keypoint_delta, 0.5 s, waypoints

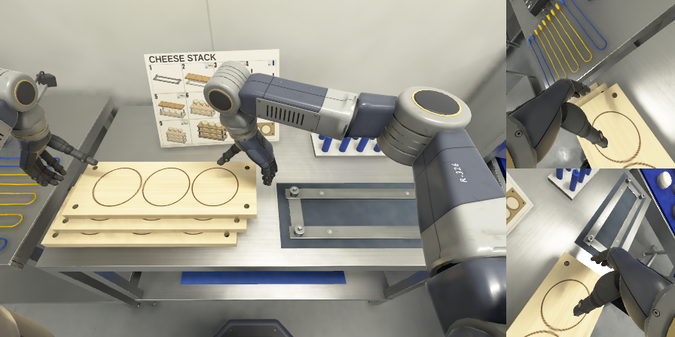R -21 475 379, -41 91 0, 91 41 0, 96, tips 15 -12 123, 21 104 125, 4 106 126, -13 107 121, -28 104 102. L -441 476 377, 41 91 0, 91 -41 0, 96, tips 15 12 123, 21 -106 124, 4 -106 125, -13 -107 121, -28 -104 102. Base. Head 0 52. Camera 637, 0 78 62, 100 0 0

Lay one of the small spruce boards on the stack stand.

R493546500500499500500499498t500500500i500502500m500500500l500500499 L508545500t500500500i500500500m500500500r500500500l500500499 B500500500 E501500
